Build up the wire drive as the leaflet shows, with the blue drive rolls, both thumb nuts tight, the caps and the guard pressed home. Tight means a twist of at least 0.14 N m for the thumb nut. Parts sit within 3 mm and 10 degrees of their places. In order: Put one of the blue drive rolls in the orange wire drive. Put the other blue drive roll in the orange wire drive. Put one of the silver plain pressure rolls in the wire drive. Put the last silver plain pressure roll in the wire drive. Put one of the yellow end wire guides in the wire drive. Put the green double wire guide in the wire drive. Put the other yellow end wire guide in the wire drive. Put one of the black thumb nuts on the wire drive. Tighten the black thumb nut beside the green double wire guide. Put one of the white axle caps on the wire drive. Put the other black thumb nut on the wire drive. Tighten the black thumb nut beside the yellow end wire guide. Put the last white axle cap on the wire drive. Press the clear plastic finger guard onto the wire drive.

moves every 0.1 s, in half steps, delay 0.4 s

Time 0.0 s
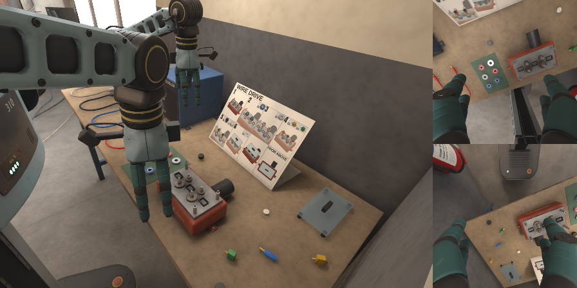C536 R476576324499600499469500595112t519434631i519566631m481566631r481434631e442505257 L482571416500600500531500405112t519566631i519434631m481434631r481566631e418547444

R497500500 L497498500
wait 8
L496502498t500499500i500501500m500501500r500499500
L492508499500506500500t500488500i500512500m500512500r500488500
L484518499500514500500e487502512
L474534499500524500500t500489500i500511500m500511500r500489500e472498523
L463548500500534500500t500489500i500511500m500511500r500489500e461496531
L456558500500542500500t500489500i500511500m500511500r500489500e453494534
L451562501500546500500t500489500i500511500m500511500r500489500
L450564502498546501500t500489500i500511500m500511500r500489500
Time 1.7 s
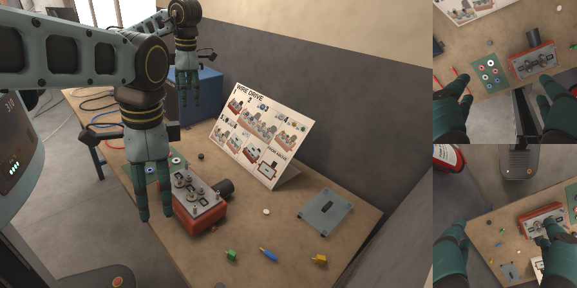C536 R476576324499600500469500595112t519434631i519566631m481566631r481434631e442504257 L481573416500600500527500404095t519555631i519444631m481444631r481556631e416547446

R499498498 L450564499498546501500t500490500i500511500m500511500r500489500
L450564499498546501500t500496500i500509500m500509500r500491500
L452564498500546500500t500496500i500504500m500504500r500496500
L452566498500546500500i500503499m500503499r500497499
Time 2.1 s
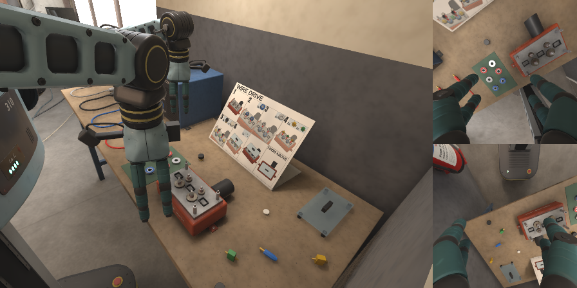C536 R476576324499600500469500595112t519434631i519566631m481566631r481434631e442504257 L475581416500600500508500400073t519544631i519454631m481454631r481546631e410547451

L452566498500546500500t500491498i500511498m500511498r500489498e461520518
L453566497498546501500t500497499i500506499m500506499r500494499
L453566497498546501500t500501500i500499500m500499500r500501500
L454564498498546501500i500496501m500496501r500504501
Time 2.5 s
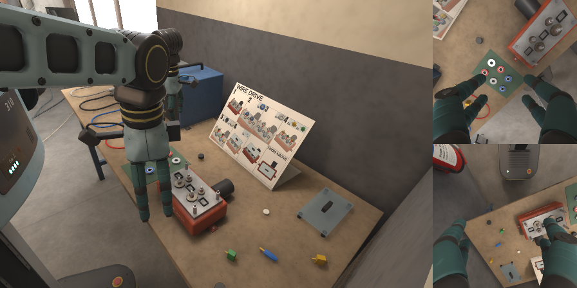C536 R476576324498600500469500595112t519434631i519566631m481566631r481434631e442504257 L467591416500600500482500402055t519536631i519464632m481464632r481536631e403551455

L454564501500546500500
L454562501500546500500
L454562501501546502500i500499500m500499500
L453562500501546502500
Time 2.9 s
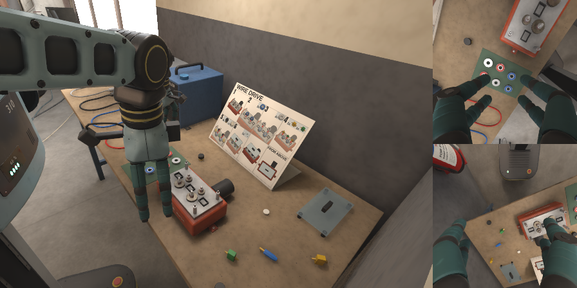C536 R476576324498600499469500595112t519434631i519566631m481566631r481434631e442505256 L459604416500600500454500411046t519532631i519469631m481469631r481531631e395556459

L450566499500546500500
L449566497500546500500
L450570496500546500500
L459582498500536500500
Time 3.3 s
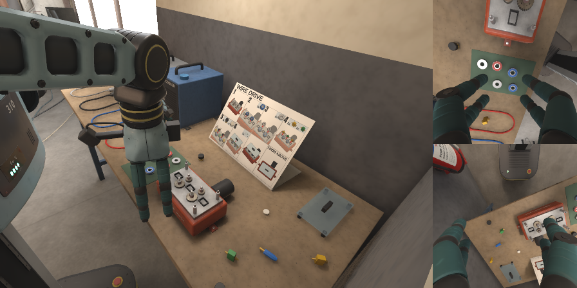C536 R476576324498600499469500595112t519434631i519566631m481566631r481434631e442505257 L452614416500600500433500426050t519533631i519467631m481467631r481533631e389560461

L469594498498526501500
L482590498
L489580498500506500500
L496560498
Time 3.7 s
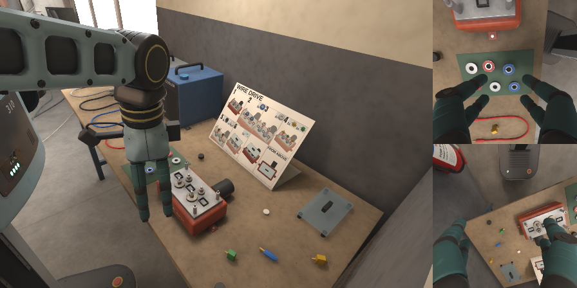C536 R476576324499600499469500595112t519434631i519566631m481566631r481434631e442505257 L445625416500600500416500446051t519533631i519466631m481466631r481533631e383563462

L498542497
L499522498
L498510497
L499504498
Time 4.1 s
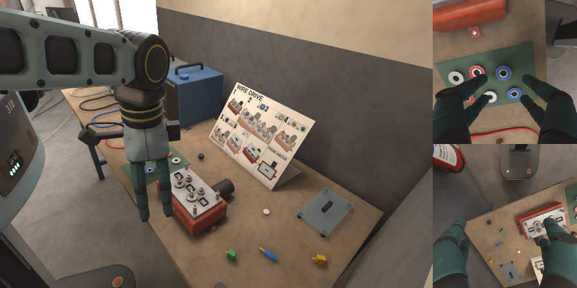C536 R476576324499600499469500595112t519434631i519566631m481566631r481434631e442505257 L442638416499600500412499453051t519533631i519466631m481466631r481533631e383567462

hold
hold
hold
hold
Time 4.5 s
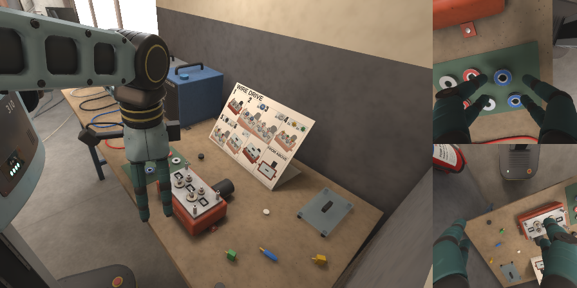C536 R476576324499600499469500595112t519434631i519566631m481566631r481434631e442505257 L442644416500600500412500453051t519533631i519466631m481466631r481533631e384568461

hold
L498496497
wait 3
L498504501t500495500i500505500m500505500r500495500
L501512502
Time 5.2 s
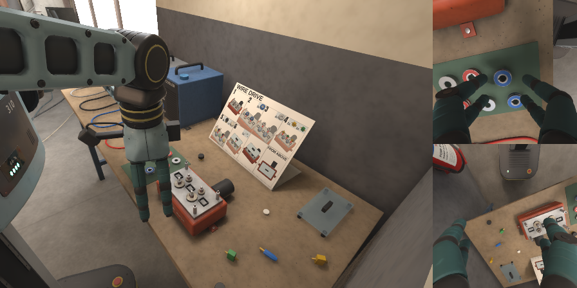C536 R476576324499600499469500595112t519434631i519566631m481566631r481434631e442505257 L442644416500600500412500453051t519533631i519466631m481466631r481533631e384568461

L502522503t500495500i500505500m500505500r500495500
L504530502t500495500i500505500m500505500r500495500
L504536502t500497499i500505499m500505499r500495499
L504536502500500500500t500489497i500517495m500517495r500483495
L503534500t500496499i500506499m500506499r500494499
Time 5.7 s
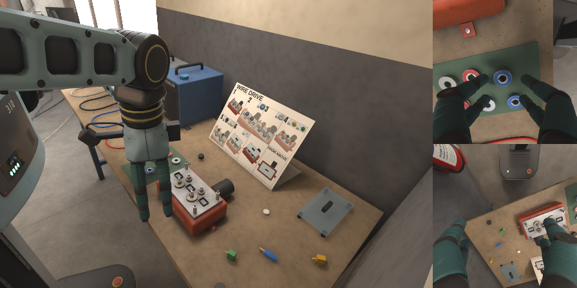C536 R476576324499600499469500595112t519434631i519566631m481566631r481434631e442505257 L442645416500600500412500453043t519529631i519470631m481470631r481530631e384569461

L497530500t500491498i500512497m500512497r500487497
L497522500t500505502i500493502m500493502r500507502
L497514500i500493502m500493502
Lt500507502i500491502
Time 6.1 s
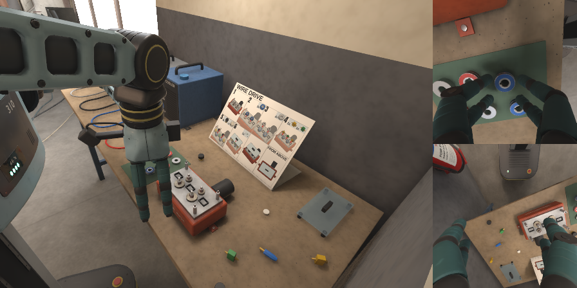C536 R476576324499600499469500595112t519434631i519566631m481566631r481434631e442505257 L443650417499600500412499453025t519522630i519480629m481480629r481520629e386571461

Lt500502500i500495501
Lt500501500i500498500
hold
hold
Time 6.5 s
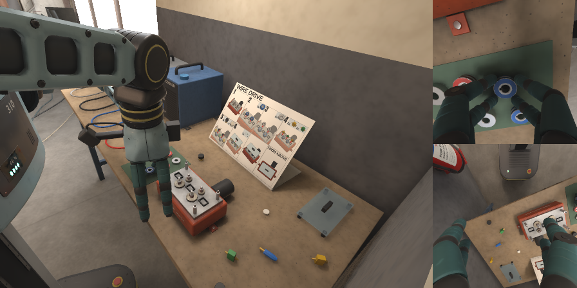C536 R476576324499600499469500595112t519434631i519566631m481566631r481434631e442505257 L443654417499600500412499453028t519523631i519479630m481479630r481520630e386572460

L499504498
L499506498t500501501m500498501
Lr500502501
hold
L499508498t500502501m500498501
hold
Lm500497500
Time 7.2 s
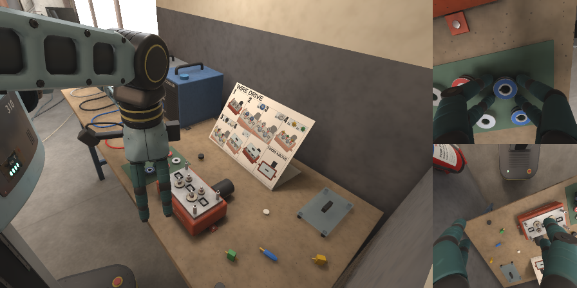C536 R476576324499600499469500595112t519434631i519566631m481566631r481434631e442505257 L443654417500600500412500453033t519524631i519475631m481476631r481524631e387572460

Lt500502500
Lt500495500i500504500m500504500r500495500
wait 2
Lt500494500i500504501r500494500
Li500504501m500506500r500495500
Li500504501m500501500r500495500
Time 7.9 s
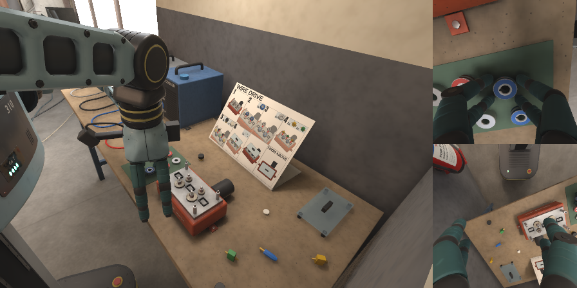C536 R476576324499600500469500595112t519434631i519566631m481566631r481434631e442505257 L443654417499600500412499453030t518523631i519477631m481475631r481523631e387572460

Lt500493500r500495500
Lt500493499i500500499r500495500
L500508500t500492499r500495500
L501506502t500492499i500501499r500495500
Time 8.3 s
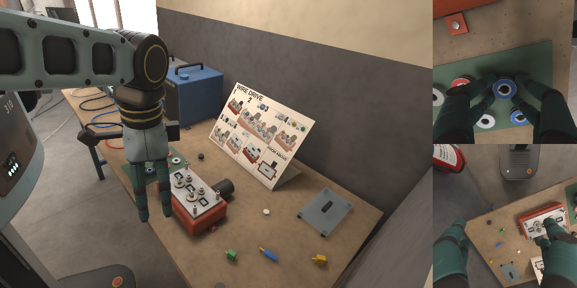C536 R476576324499600500469500595112t519434631i519566631m481566631r481434631e442505257 L443654416499600500412499453027t518523632i519480632m481476632r481517631e387572460

L501502502r500499500
Lt500492499i500501500
Lt500492499
L501502502502500499500t500496499i500505499m500505499r500493498
Lt500492497i500515495m500515496r500482493
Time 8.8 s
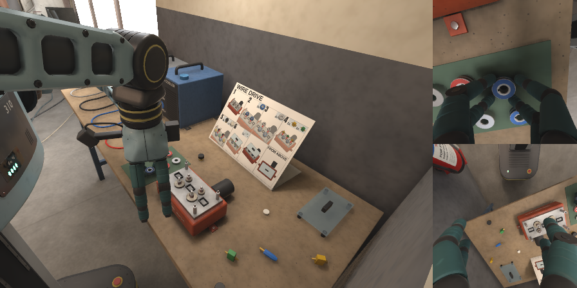C536 R476576324499600500469500595112t519434631i519566631m481566631r481434631e442505257 L442654416499600499412499453026t518521632i519479631m481476631r481513632e386572460

Lt500488494i500523490m500523491r500474487
Lt500487493i500524489m500522490r500475486
Lt500488494m500521491r500475486
L499500498t500489495r500477488
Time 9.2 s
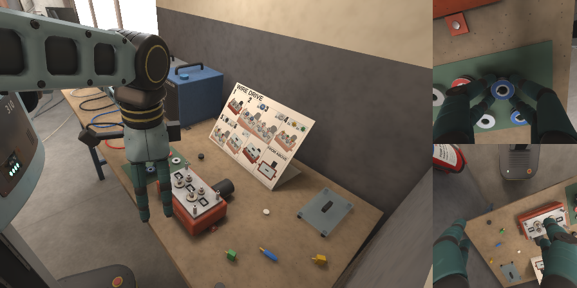C536 R476576324499600499469500595112t519434631i519566631m481566631r481434631e442505257 L443654416499600500412499453017t518514631i519480631m481478631r481513631e387572460

Li500521490
Lm500520492
L499498498
L499494498
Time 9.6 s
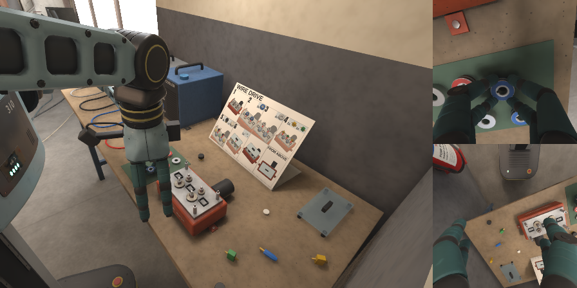C536 R476576324499600499469500595112t519434631i519566631m481566631r481434631e442505257 L443654417499600500412499453012t519511629i519483630m481482630r481510630e387572460

L499488498
L498482497
L498476497
L498472497
L499472498
L500476500
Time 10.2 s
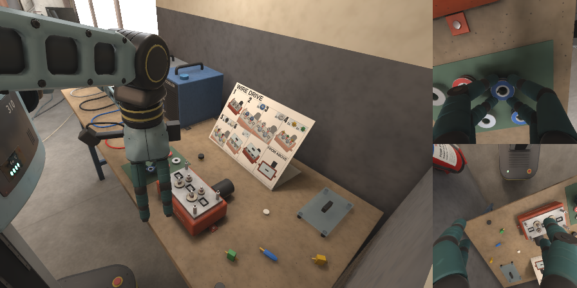C536 R476576324499600499469500595112t519434631i519566631m481566631r481434631e442505257 L443653417499600500412500453012t519511629i519483630m481482630r481510630e386572461

L500480500
L499484498t499490496
hold
hold
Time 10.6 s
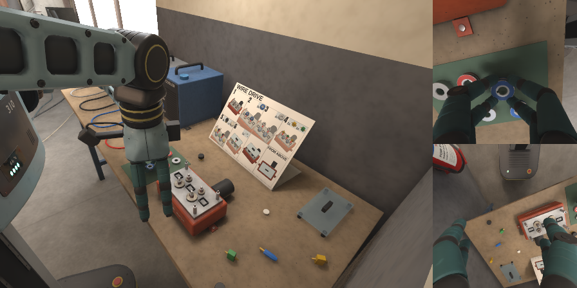C536 R476576324499600499469500595112t519434631i519566631m481566631r481434631e442505257 L443650416500600500412500453012t519511629i519483630m481482630r481510630e386571461

hold
hold
L500488500500494500500
L502474499500488500500
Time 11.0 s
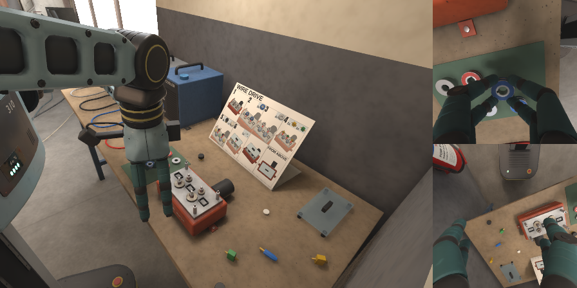C536 R476576324499600499469500595112t519434631i519566631m481566631r481434631e442505257 L443647416499600500412499453012t519511630i519483630m481482630r481510630e385570461

L505450496500474500500
L506428495500464500500
L508414494500456500500e501472502
L510408493500454500500
L512414489500454500500
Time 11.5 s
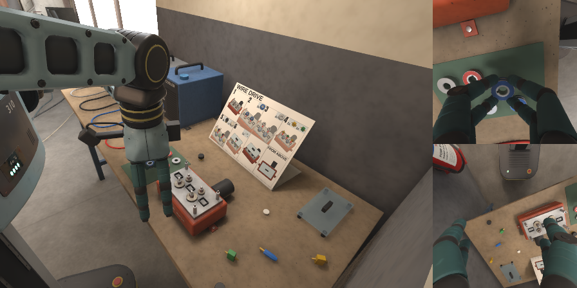C536 R476576324499600499469500595112t519434631i519566631m481566631r481434631e442505257 L443645417499600500414499450012t519511630i519483630m481482630r481510631e385569461

L514426482500454500500
L518442474500452500500
L524458468500452500500
L526474461501452502500
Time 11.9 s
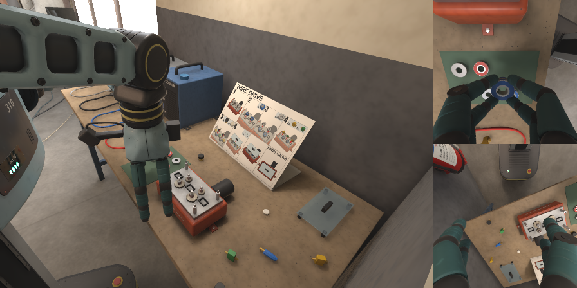C536 R476576324499600499469500595112t519434631i519566631m481566631r481434631e442504257 L445633416500600500426500433012t519511630i519483630m481483630r481510631e384566462

L527484456500454500500
L529490452500454500500
L530492449500452500500t499491496i501521490m501519491r501477487e559498479
L531492451500452500500
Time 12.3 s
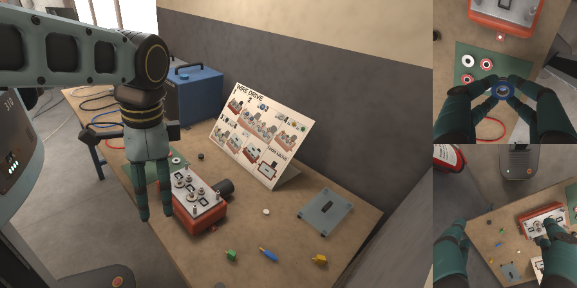C536 R476576324499600499469500595112t519434631i519566631m481566631r481434631e442504257 L448622412500600500449500414012t519511630i519483630m481483630r481510631e391563460

L531492451502452499500
L533492454502452499500
L532492455499454498500
L532494455499454498500
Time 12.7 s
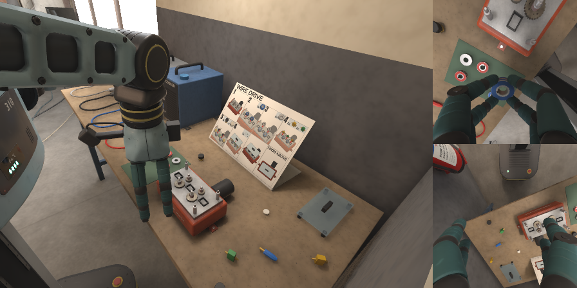C536 R476576324499600499469500595112t519434631i519566631m481566631r481434631e442504257 L452621406499600500470500405012t519511630i519483630m481483630r481510630e398564458

L532496455499452498500i501521490m501519491r501477487
L532498455500452500500i501521490m501519491r501477487
L533498457500452500500i501521490m501519491r501477487
L534496455502454499500i501521490m501519491r501477487
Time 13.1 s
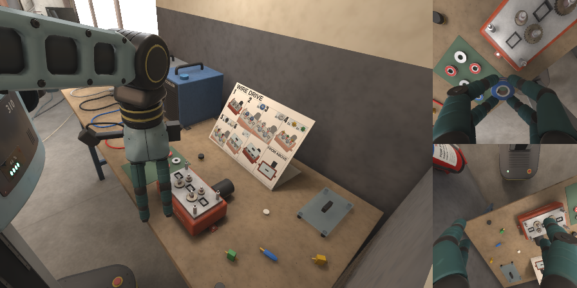C536 R476576324499600499469500595112t519434631i519566631m481566631r481434631e442505257 L458620398499600500496500400012t519512630i519483630m481483630r481510630e407563454

L534494455500454497500i501521490m501519491r501477487
L532494455500454497500i501521491m501519492r501477487
L532494455499452498500i501521491m501519492r501477487
L532494455499452498500i501521491m501519492r501476487
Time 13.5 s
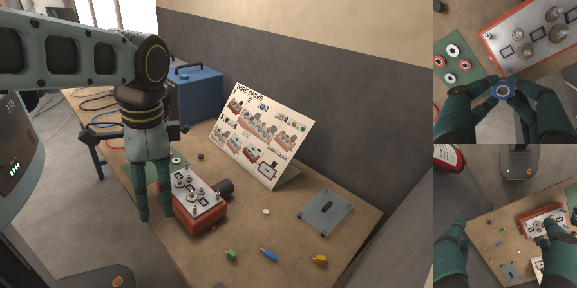C536 R476576324499600499469500595112t519434631i519566631m481566631r481434631e442505257 L464620390499600500526500404012t519512630i519484630m481483630r481510631e416564447

L532494455500452500500i501521491m501519492r501476487
L529494455500452500500t499491497i501521491m501519492r501476487
L529494455500454500500i501521491m501519492r501476487
L528492453500454497500i501521491m501519492r501476487
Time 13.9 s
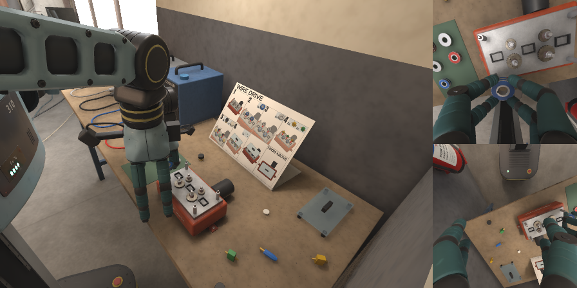C536 R476576324499600499469500595112t519434631i519566631m481566631r481434631e442505257 L470619383500600500551500414012t519512630i519484630m481483630r481510630e423564441

L529492452500454497500i501521491m501519492r501476487
L529490452500452497500i502521491m502519492r501476487
L532490455499454498500i502521491m502519492r501476487
L528492460499458498500i502521491m502519492r502476487
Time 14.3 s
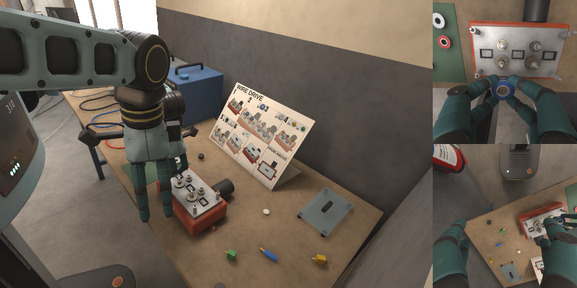C536 R476576324499600499469500595112t519434631i519566631m481566631r481434631e442505257 L475618376499600500569501428012t519512630i519484630m481483630r481510631e427565436

L524494468499466498500i502521491m502519492r502476487
L517496475500474500500i502521491m502519492r502476487
L510496483500482500500i502521491m502519492r502476487
L505498489i502521491m502519492r502476487
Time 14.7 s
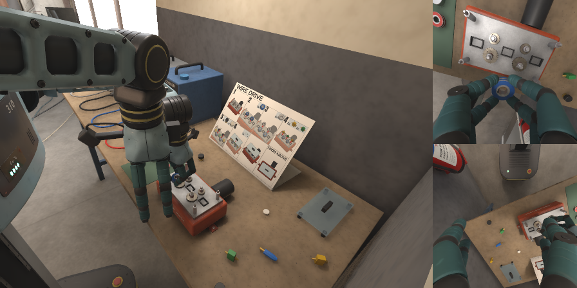C536 R476576324499600499469500595112t519434631i519566631m481566631r481434631e442505257 L480617368500600500587500451012t519512630i519484630m481483630r481510631e433564427

L501498494499494498500i502521490m502519492r502476487
Li502521490m502519492r502476487
Li502521490m502519491r502476486
Li502521490m502519491r502476486
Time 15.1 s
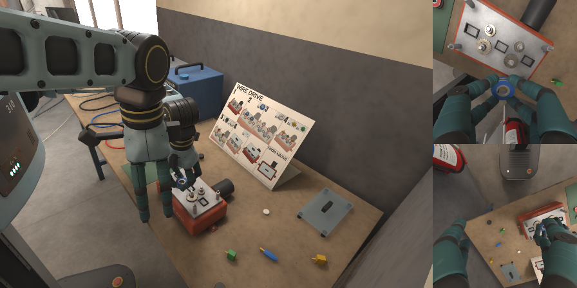C536 R476576323499600499469500595112t519434631i519566631m481566631r481434631e442505257 L484616364499600500593501464012t519512630i519484630m481483630r481510631e435564423

Li502521490m502519491r502476486
Li502521491m502518492r502476487
Li502521491m502518492r502476487
L495500504i502521491m502518492r502476487
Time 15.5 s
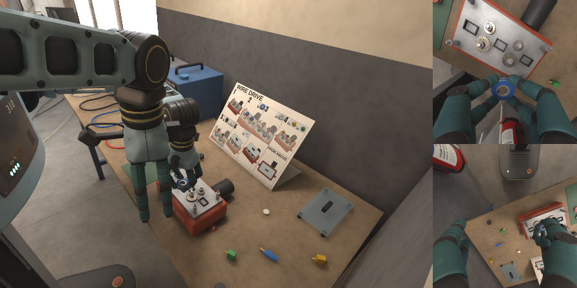C536 R476576323499600500469500595112t519434631i519566631m481566631r481434631e442505256 L484616363500600500594500466012t519512630i519484630m481483630r481510630e435564422

Li502521490m502518492r502476486
Li502521490m502518492r502476486
Li502521490m502518492r502476486
Li502521490m502518492r502476486
Li502521490m502518492r502476486
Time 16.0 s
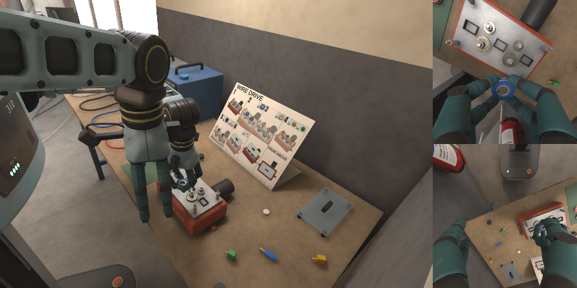C536 R476576323499600500469500595112t519434631i519566631m481566631r481434631e442505256 L484617363500600499594500466012t519512630i519484630m481483629r481510631e435564423

Li502521490m502518492r502476486
L500500503i502521490m502518492r502476486
L501502504502502499500i502521490m502518492r502476486
L507510510502506499500i502521490m502518492r502476486
L511516515500510497500i502521490m502518492r502476486
L516522518500512497500i502521490m502518492r502476486
L518524522499514496500i502521490m502518492r502476486
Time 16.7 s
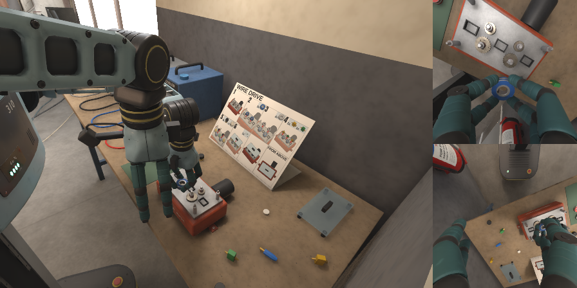C536 R476576323499600500469500595112t519434631i519566631m481566631r481434631e442505256 L484617364500600500594500466012t519512630i519484630m481483629r481510630e435564423

L520526520498514497500i502521490m502518492r502476486
L518526519499514498500i502521490m502518492r502476486
L513530515499510498500i502521490m502518492r502476486
L509532509500506497500i502521490m502518492r502476486
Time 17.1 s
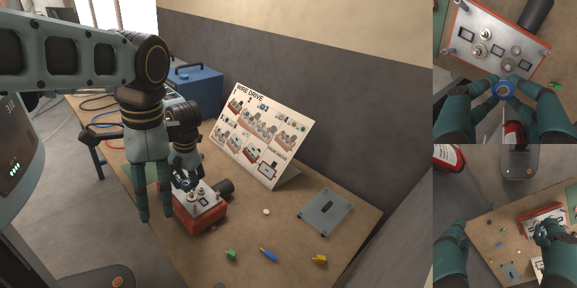C536 R476576323499600500469500595112t519434631i519566631m481566631r481434631e442505256 L486620366501600500592499461012t519512630i519484630m481483629r481510630e435565423

L502534506i502521490m502518492r502476486
L498530504i502521490m502518492r502476486
L497524502i502521490m502518492r502476486
L497518502i502521490m502518492r502476486
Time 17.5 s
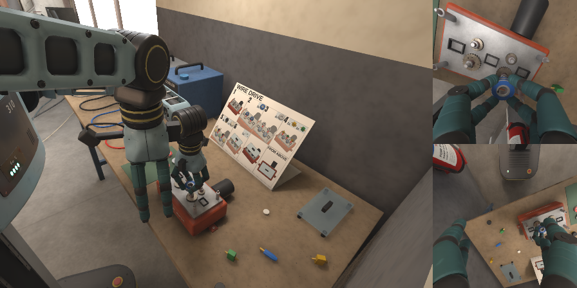C536 R476576324499600500469500595112t519434631i519566631m481566631r481434631e442505256 L489625369502600499589498454012t519512630i519484630m481483629r481510630e435567424

L497512500i502521490m502518492r502476486
L497506500i502521490m502518492r502476486
Li502521490m502518492r502476486
Li502521490m502518492r502476486
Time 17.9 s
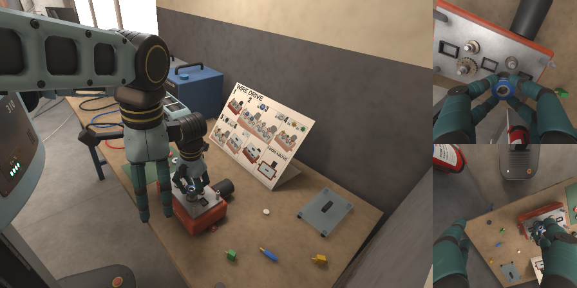C536 R476576324499600500469500595112t519434631i519566631m481566631r481434631e442505256 L489630369503600499589497454012t519512630i519484630m481483629r481510630e434569424

Li502521490m502518492r502476486
Li502521490m502518492r502476486
Li502521490m502518492r502476486
Li502521490m503518492r502476486
L500500500i502521490m503518492r502476486
L500502500i503521490m503518492r502476486
L499504498i503521490m503518492r502476486
L499506498i503521490m503518492r502476486
L497506500i503521490m503518492r502476486
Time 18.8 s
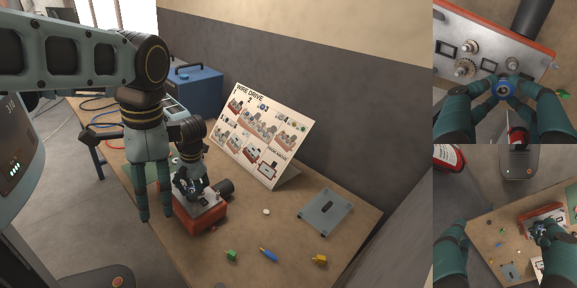C536 R476576324499600500469500595112t519434631i519566631m481566631r481434631e442505256 L489631369503600499589497454012t519512630i519484630m481483629r481510630e434570423

L497506500i503521490m503518492r502476486
L497506500i503521490m503518492r503476486
Li503521490m503518492r503476486
Li503521490m503518492r503476486
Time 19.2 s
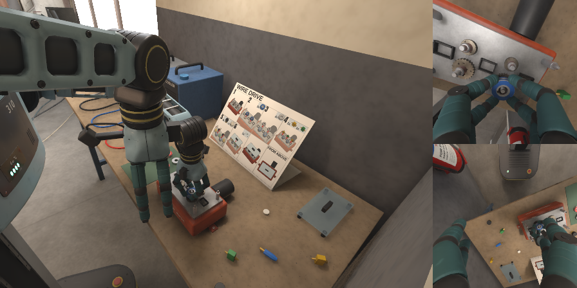C536 R476576324499600500469500595112t519434631i519566631m481566631r481434631e442505256 L490632369503600499589497454012t519512630i519484630m481483629r481510630e434570423

Li503521490m503518492r503476486
Li503521490m503518492r503476486
Li503521490m503518492r503476486
Lt499490496i503521490m503518492r503476486
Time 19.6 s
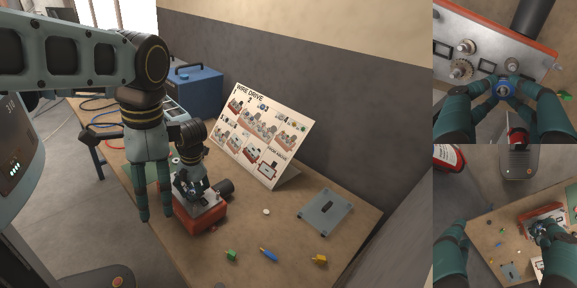C536 R476576324499600500469500595112t519434631i519566631m481566631r481434631e442505256 L490633369503600499589497454012t519512630i519484630m481483629r481510630e434571423

L498500501i503521490m503518492r503476486
L496502501i503521490m503518492r503476486
L496504501i503521490m503518492r503476486
L497506502i503521490m503518492r503476486
L497506502i503521490m503518492r503476486
L497506502i503521490m503518492r503476486
Li503521490m503518492r503476486
Li503521490m503518492r503476486
Li503521490m503518492r503476486
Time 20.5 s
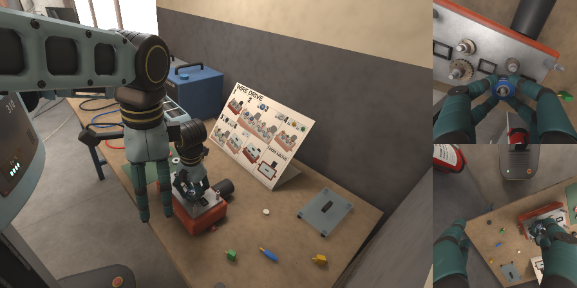C536 R476576324499600500469500595112t519434631i519566631m481566631r481434631e442505256 L490634369503600499589497454012t519512630i519484630m481483629r481510630e434571423

Li503521490m503518492r503476486
Li503521490m503518492r503476486
Li503521490m503518492r503476486
Lt499493497i502516493m502514495r502481490
Lt500497499i501506498m501505498r501493497
Lt500501500i500499500m500499500r500501500
L498502501t500503500i500497500m500497500r500503500
Lt500505500i500495500m500495500r500504500
Lt500511501i500491501m500490501r500512500
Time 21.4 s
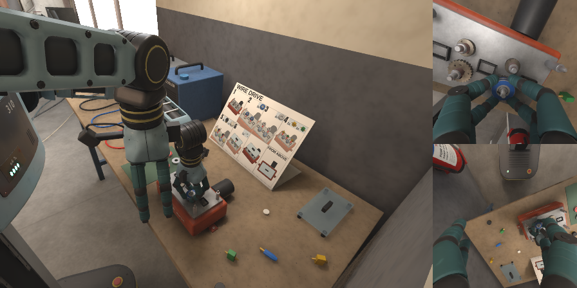C536 R476576323499600500469500595112t519434631i519566631m481566631r481434631e442505256 L490634369503600499589497454012t519512630i519484630m481483630r481510630e434572423

Lt500510500i500489501m500490501r500514500
Lt500506500i500488501m500496501r500510500
Li500487502m500502501r500503500
Li500496501
